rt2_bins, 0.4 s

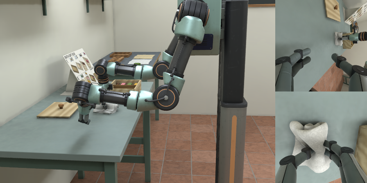R 531 -252 35, 0 -30 -96, -1 -96 30, 13, tips 0 -21 145, 12 9 148, -12 10 147. L 521 142 111, 15 -79 -60, -21 -61 76, 50, tips 0 34 146, 12 -33 147, -12 -33 147. Base. Camera 110 1551 563, 13 -96 -24, -99 -13 -2

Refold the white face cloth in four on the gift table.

0 128 126 128 130 129 128 210 128 109 136 128 153 134 128 152 134 128 128 128 128 128 128 154 128 128 128 128 128 128 128 128 128 128 128 128
